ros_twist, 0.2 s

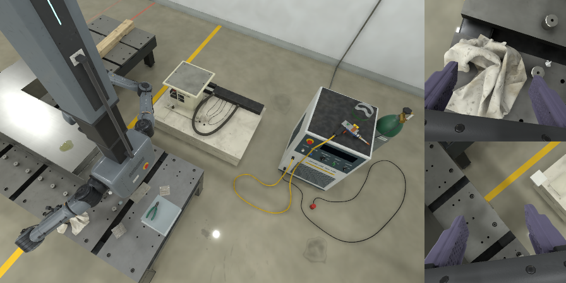R 625 -481 544, 46 -27 -85, -50 -86 0, 75. L 423 394 188, 48 6 -87, 12 -99 0, 94. Base. Camera -654 328 1944, 19 -49 -85, -89 -46 6

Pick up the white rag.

right_twist: {linear: {x: 0.000, y: 0.000, z: 0.000}, angular: {x: 0.00, y: 0.00, z: 0.00}}
right_gripper: {position: 0.075}
left_twist: {linear: {x: 0.003, y: 0.001, z: -0.151}, angular: {x: -0.03, y: -0.05, z: 0.00}}
left_gripper: {position: 0.094}
cmd_vel: {linear: {x: 0.000, y: 0.000}, angular: {z: 0.00}}
